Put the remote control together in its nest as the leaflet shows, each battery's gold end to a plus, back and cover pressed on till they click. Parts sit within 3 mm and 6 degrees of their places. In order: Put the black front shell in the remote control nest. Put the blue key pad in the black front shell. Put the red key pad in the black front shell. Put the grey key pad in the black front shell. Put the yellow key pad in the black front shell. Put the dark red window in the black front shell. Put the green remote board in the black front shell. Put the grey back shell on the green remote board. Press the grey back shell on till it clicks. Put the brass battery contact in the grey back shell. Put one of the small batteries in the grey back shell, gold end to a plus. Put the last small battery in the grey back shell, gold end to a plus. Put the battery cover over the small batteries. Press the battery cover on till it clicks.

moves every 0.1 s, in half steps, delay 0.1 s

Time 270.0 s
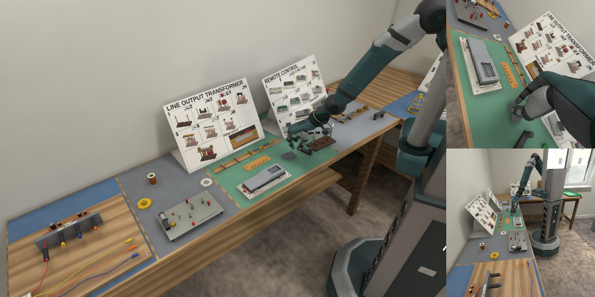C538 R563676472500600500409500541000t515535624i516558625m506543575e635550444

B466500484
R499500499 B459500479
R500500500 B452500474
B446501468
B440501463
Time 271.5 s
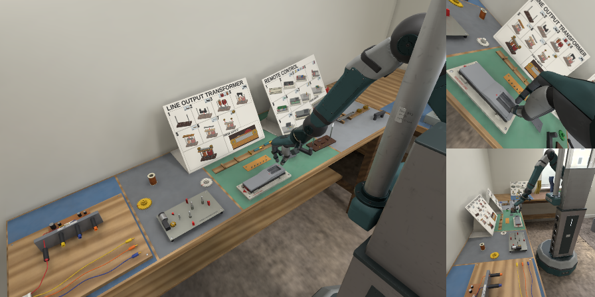C538 R542676451500600500435500576000t515535624i516558625m506543575e595550395

B440502457
B445502459
B452502463
B459501470
R500500500 B466501477
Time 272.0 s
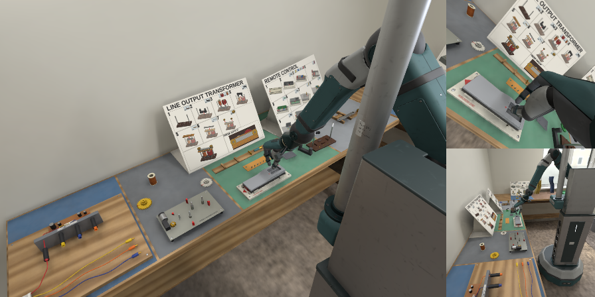C538 R534676446500600500448500585000t515535624i516558625m506543575e578550383

B474500482
R500500500 B482500487
R500500500 B491500493
hold
hold
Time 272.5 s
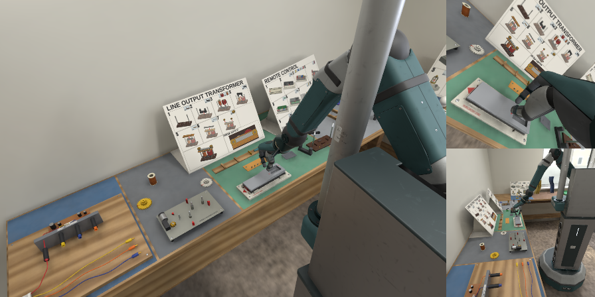C538 R530676445500600500452500588000t515535624i516558625m506543575e570550379

hold
hold
R501502501
R510510510500502500500
R517518517500504500500
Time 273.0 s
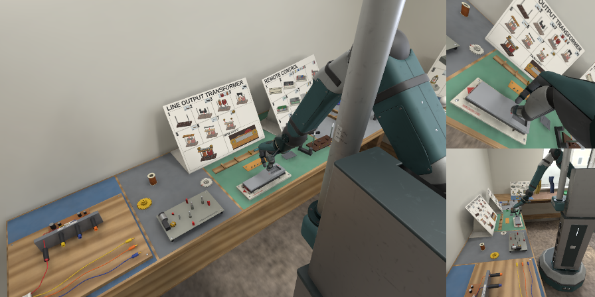C538 R530676445500600500453500588000t515535624i516558625m506543575e570550379

R514524514500504500500
R507524507
R504516501
R500506500
R500500500
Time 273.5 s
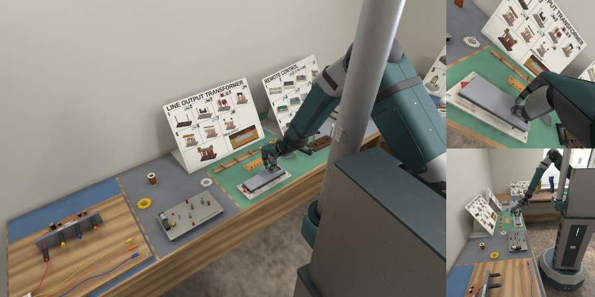C538 R533682448501600500455500589000t515535624i516558625m506543575e570554383

hold
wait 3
R497504500
R496510501
R497514500
R499512499
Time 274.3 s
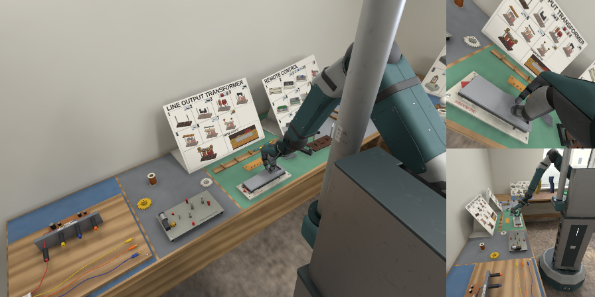C538 R532682448500600500455500589000t515535624i516558625m506543575e569554383

R499512499
R499512501
R500510500
R500512500
R499514499i500502501
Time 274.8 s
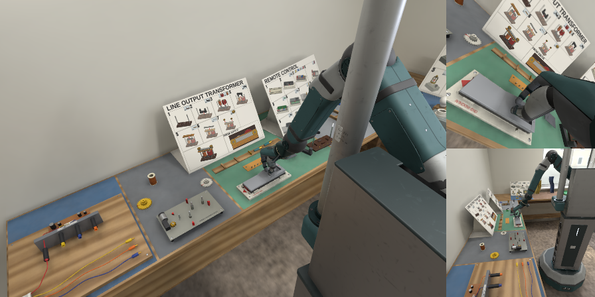C538 R532685448500600500455500589001t515535624i516557625m506543575e568556384

hold
R501516499
R501514499t501501500
R500508497
R500498497i499503500
R501488499t501501500
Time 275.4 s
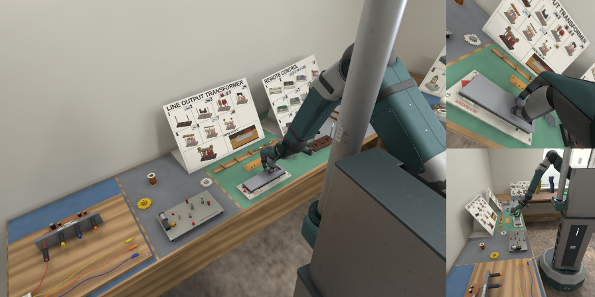C538 R532685448500600500455500589001t515535624i516558625m506543575e568556384

R500478500
R500474500i500500501
R500476500i500499500
R500486500t500499500
R501494499
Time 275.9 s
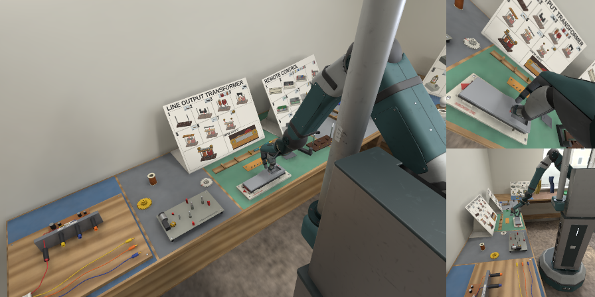C538 R532680448500600500454500589001t515536624i516559626m506543575e570553382

hold
hold
hold
R493494521501498499500
R484490544503496497500
R475490566501494496500
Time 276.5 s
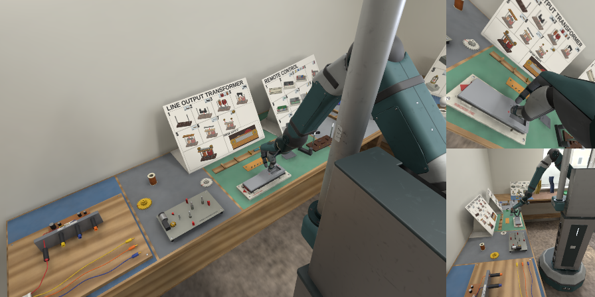C538 R531679449501600501454500589001t515535624i516558625m506543575e570553382

R472492577503494494500
R475492580503494494500
R478490572504494496500
R487492544
R494496517
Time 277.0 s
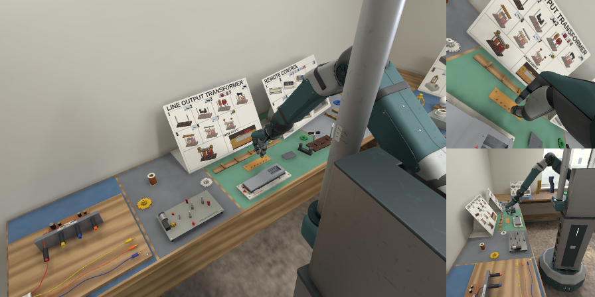C538 R525677468505600502450501586001t515535624i516558625m506543575e568561388

hold
hold
Ri500501500
Rt499495501i499507502
Rt499481503i498523503
Rt500466501i498537500
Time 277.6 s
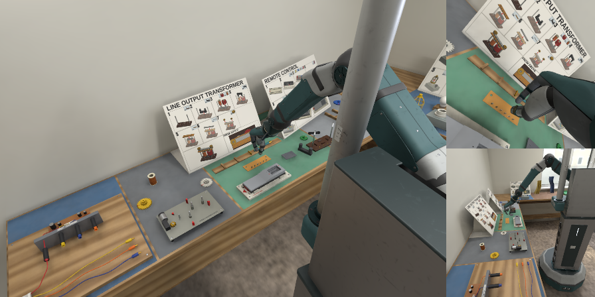C538 R524676470505600503449500586003t515534625i516560626m506543575e568562389

Rt501461497i500537496
Rt501471496i501525496
hold
hold
hold
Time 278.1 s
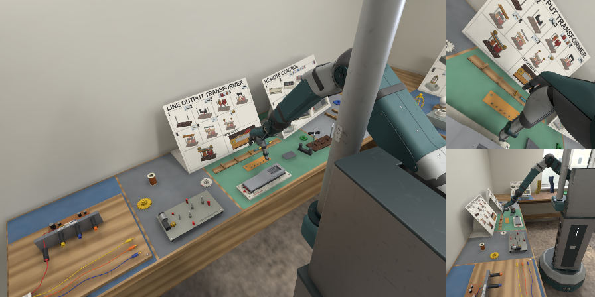C538 R524676470505600504449500586071t515489623i515605624m506543575e568562389

R494502528501498499500t500505501i500495501
R485506559501496496500t500511501i500488501
R479512582501496496500t500515500i500488500
R479518587501496496500t500513496i500491498
R482530573503496497500t500511490i500490487
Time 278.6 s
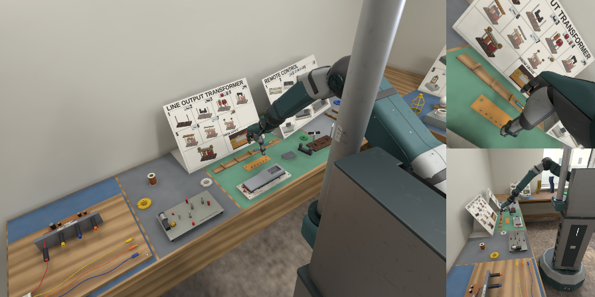C538 R522678480508600504447501585054t516499624i515592626m506543575e566569393

R485544551t500512484i501488483
R490550524503498500500t500510487i501490486
R494546506503498500500t501512492i501491494
R497528497t500502499i500501500m500500499
Rt500508497i501493497m500500497
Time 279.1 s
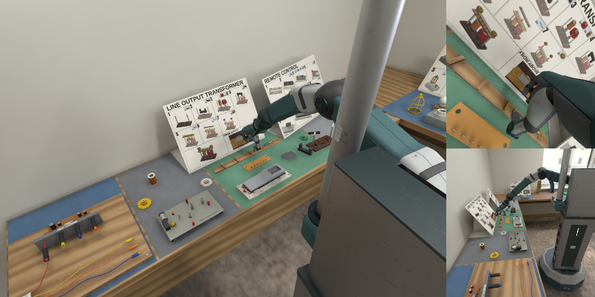C538 R519688491510599505446501584026t516518608i516575608m506543575e564586400

Rt500503499i500496499m501500500
R500500500m500500501
Rt501500500i500499501
hold
Rt500504499i501494498m500500498
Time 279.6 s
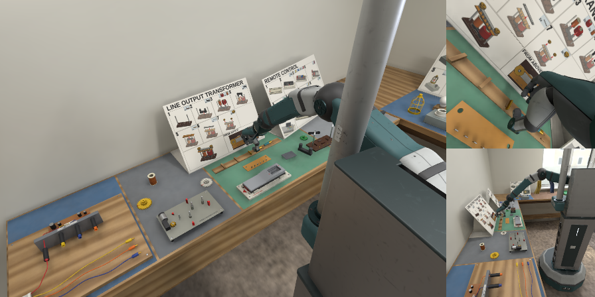C538 R518689491509599506445500584019t517523606i517570608m506543574e564587400

Rt499500500i500499500m500501500
Rt500500501i500501500m500500501
Rt500499501m500500501
R500500500
R499510499
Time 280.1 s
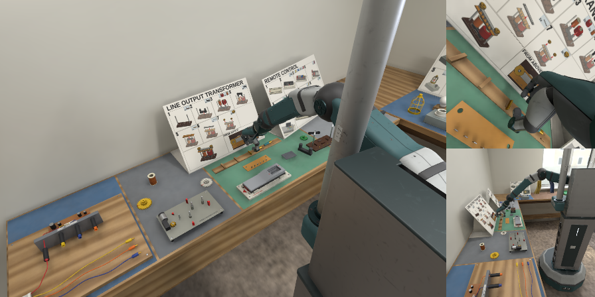C538 R518689491509599506445500584017t517524607i517569607m506543574e564587400

R497522497
R496526499
R496524499
R497520500
R499516499
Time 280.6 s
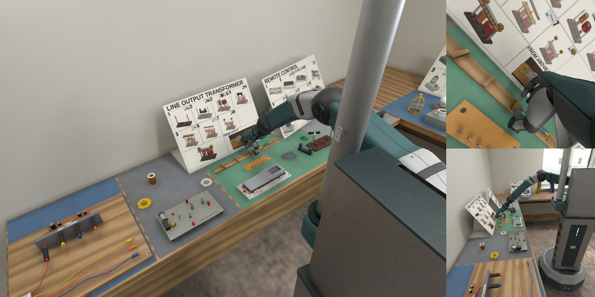C538 R518695491509599506445500584018t517524607i517569607m506543574e563591401

R500508500
hold
hold
Rt501505500i501496501
hold
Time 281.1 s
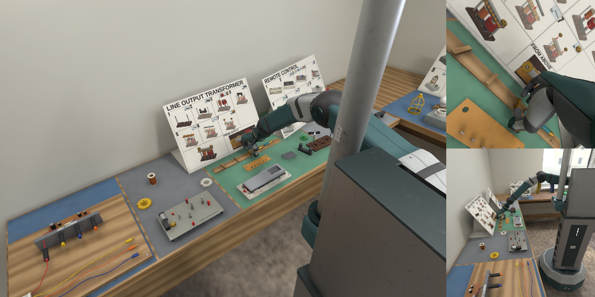C538 R518696491509599506445500584017t517524607i517569607m506543574e563592401

Ri500495500
Rt500502500i500495500
Ri500495500
Rt500498499i500499499
Rt500501498i500498498m500500498
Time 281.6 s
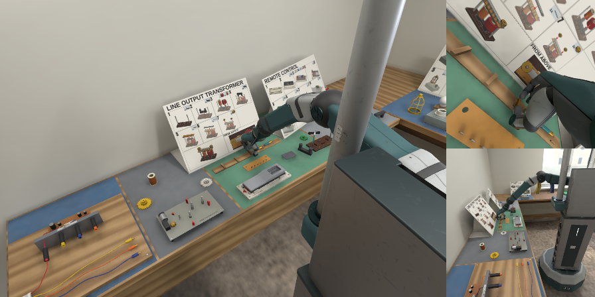C538 R518696491509599506445500584010t517528607i518563609m506543574e563592401

Rm500500497
Rt500503499i500497499m500500497
Rm500500497
Rm500500497
Rm500500497
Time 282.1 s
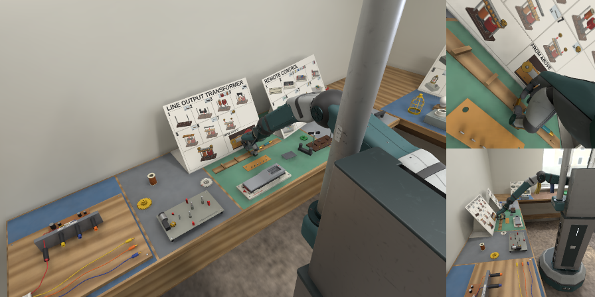C538 R518696491509599506445500584010t517529606i518564608m506543570e563592401

Rm500500497
hold
R500500500500500500500
R499498499
R499494499
R500490500
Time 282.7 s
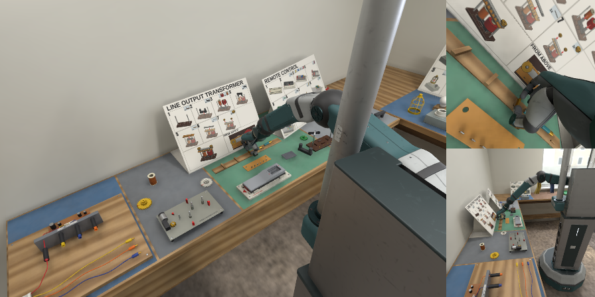C538 R518696491509599506445500584010t517529607i518564608m506543567e563592401

R500482500
R500476500
R500468500
R500462500
R501452496
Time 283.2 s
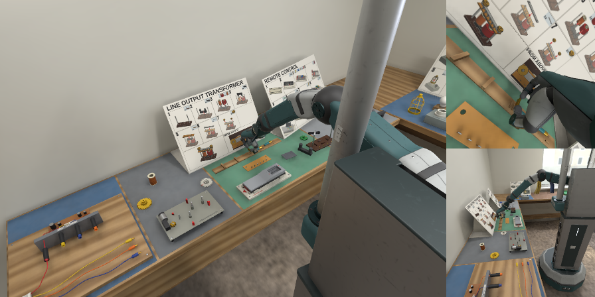C538 R517691491509599506445500584010t517529607i518564608m506543567e563588400

R506448489
R516450476501498499500
R530460462
R543472444503498497500
R552482433503498497500
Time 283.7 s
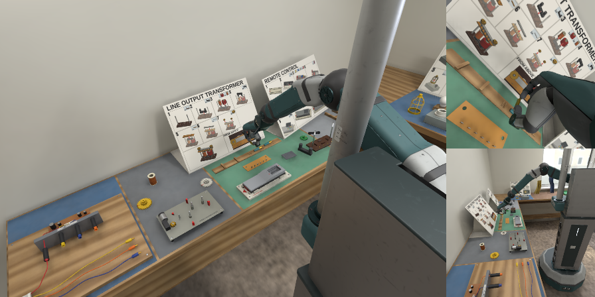C538 R521679486510599507445499583010t517529606i518564608m506543567e565575396

R555492424
R556500420501500499500
R555504421501500499500
R552506427
R545512437499502499500
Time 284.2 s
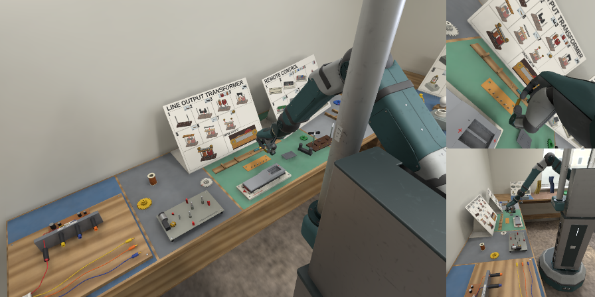C538 R534677467511599510444497583010t517529606i518564608m506543567e571559388

R539518448499502499500
R527526468
R519532485500502500500
R509524494
hold
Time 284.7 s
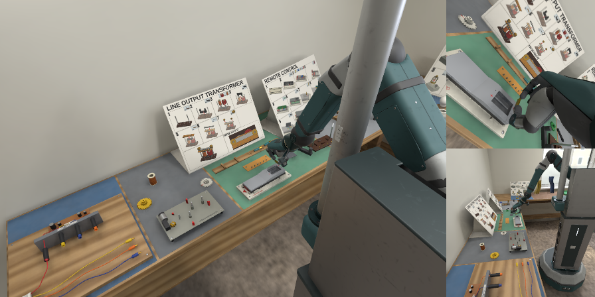C538 R542683456511599510445498584010t517529606i518564608m506543567e573556386

R500500500
hold
hold
hold
hold
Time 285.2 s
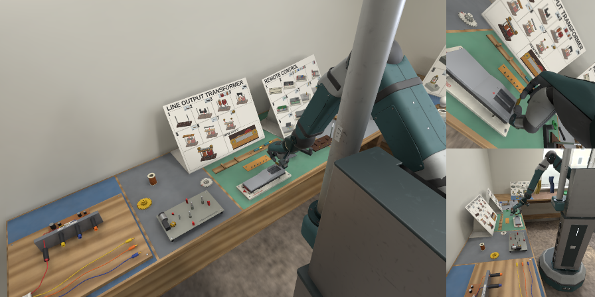C538 R543684456511599510445498584010t517529606i518564608m506543567e573556387

R501502499503500500500
R500504497504500501500
R499506496506500503500
R499506496507500504500
R499506496507502504500
R500506497506502503500
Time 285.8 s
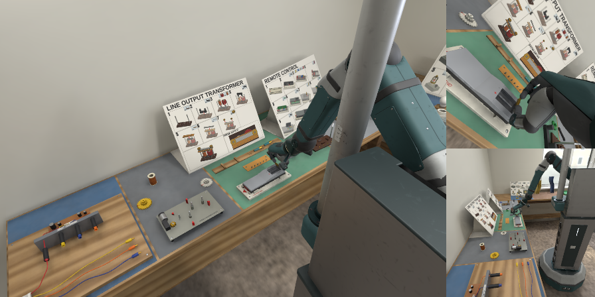C538 R543685455509598515446493584010t517529606i518564608m506543567e573557387

R501506499504500501500
R503506500504500501500
hold
hold
hold
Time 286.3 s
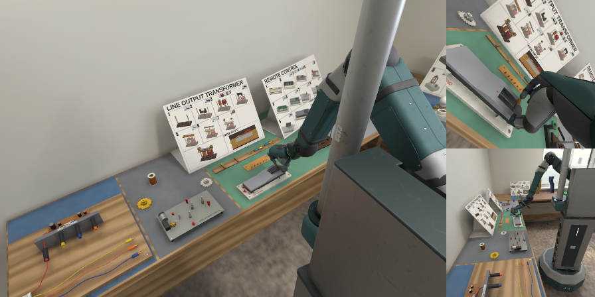C538 R543686455508598518446489584010t517529606i518564608m506543567e573558388

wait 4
R501502501
R503504503499502501500
R503506503
R501506501
R500506500
R501506501
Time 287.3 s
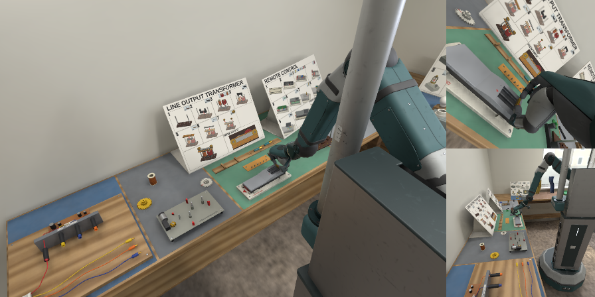C538 R543687456507598517447489584010t517529606i518564608m506543567e573559389

hold
hold
R503500500500500500500
hold
R503502500
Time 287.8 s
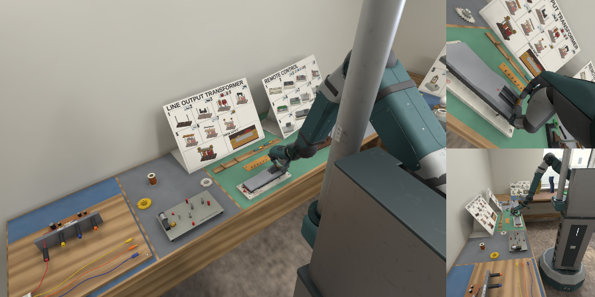C538 R543688456508598517447489584010t517529606i518564608m506543567e573560389

hold
R501504501
R500504500
R501502499
hold
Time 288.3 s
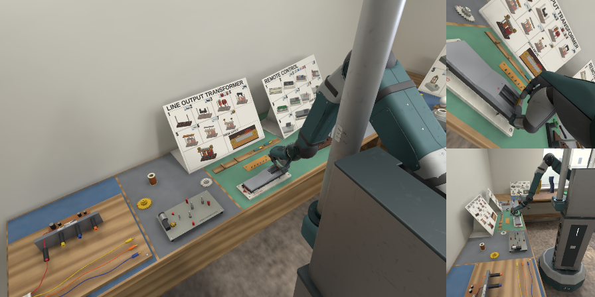C538 R544689456508598517447490584010t517529606i518564608m506543567e573560390

hold
R501502496t499501499i501496498m500501500
R501502499494500497500
R500504500490500496500
R499504501490500496500
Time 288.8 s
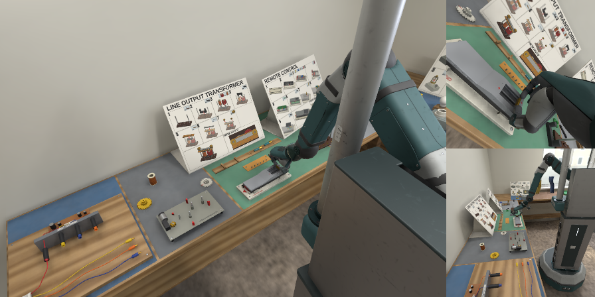C538 R544689456508598516447491584010t517529606i518564607m506544566e573560390

hold
R500502500
R500502500499500499500
hold
hold
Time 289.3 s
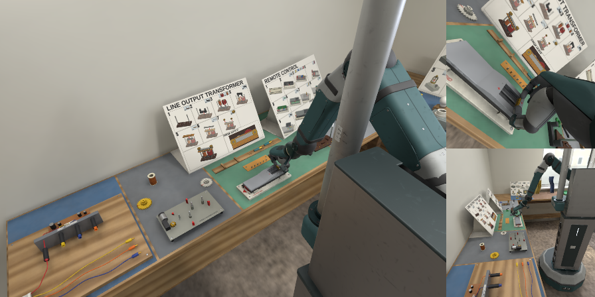C538 R544689456510599511447496585011t517529607i518563607m506544566e573560390

hold
R500502500501500501500
R501500499506502503500
R501500499506502503500
R500498500506500503500
R500500500508500503500
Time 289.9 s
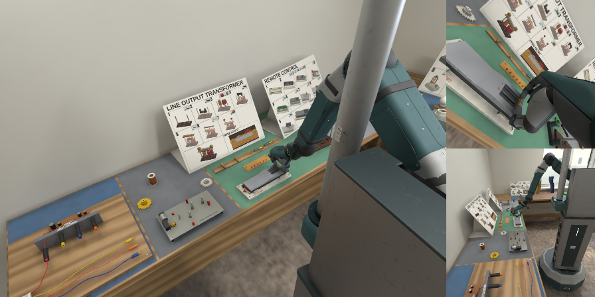C538 R544689456509599514448493585010t517529607i518563607m506544566e573560390

R501500499508500503500
R501500499506500503500
hold
R501502501
hold
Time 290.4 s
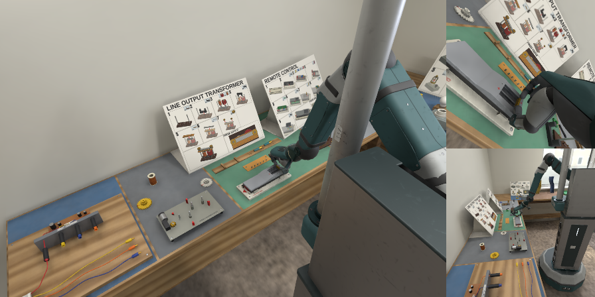C538 R544689456507598518448488585010t517529606i518563607m506544566e573560390

hold
R500502500
R500502500500500500500
hold
hold
R501502499
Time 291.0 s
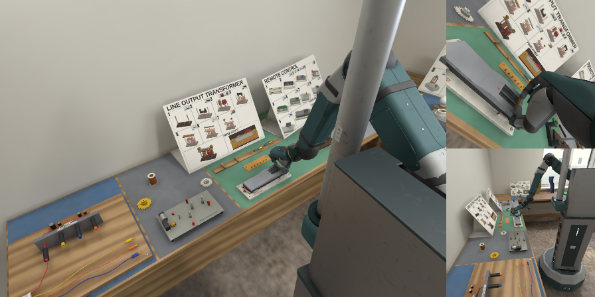C538 R544689456507598518448488585010t517529606i518563607m506544566e573560390

hold
hold
R501502499
R501504499496500499500
R501504499494500497500
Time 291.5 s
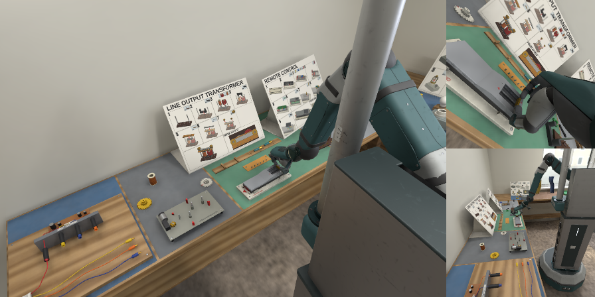C538 R544689456507598518448488585010t517529606i518564608m506544566e573560390

R500504500492500497500
R500504500492500497500
R500504500494500497500
hold
R500502500
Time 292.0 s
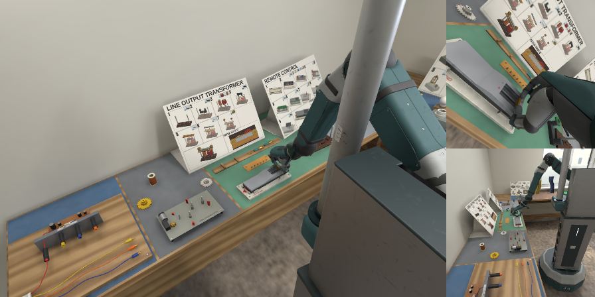C538 R544689456509599512448495585010t517529606i518564608m506544566e573560390

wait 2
Ri500498500
Rt500500499i500499500
Rt500498501i500502500
Rt500495501i500504500
Rt500496500
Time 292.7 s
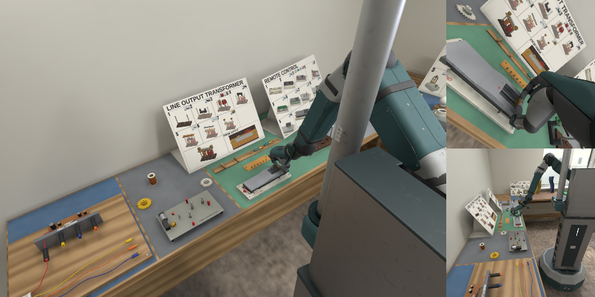C538 R544689456509599512448495585011t517529606i518564608m506544566e573560390

Rt500496501
Ri499502500
Rt499498501
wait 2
Rt499498501
hold
R501496499
R501486499t500498501
